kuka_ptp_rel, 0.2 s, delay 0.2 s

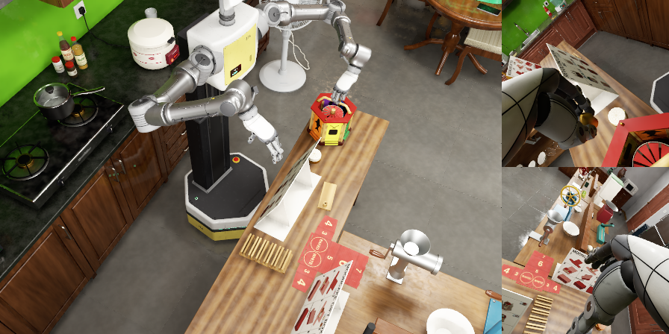R joints 71 95 -41 101 -88 80 -153, 559 -400 643, 0 0 -100, 100 0 0, 104, tips 9 -10 133, 25 112 135, 6 113 135, -11 113 131. L joints 33 70 -33 123 101 -68 -40, 502 262 331, 0 0 -100, -1 100 0, 10, tips 16 -37 134, 25 -66 135, 7 -62 135, -11 -47 60. Torso joints 929. Base. Camera 1144 -1243 1898, -36 48 -80, 79 62 1

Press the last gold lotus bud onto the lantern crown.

L: PTP_REL {A1 -4.69, A2 -1.13, A3 -1.54, A4 2.33, A5 -7.55, A6 5.41, A7 4.93}
L: GRIP(0.0)
L: SET_thumb({thumb_x 0.0, thumb_y -0.9, thumb_z -1.0})
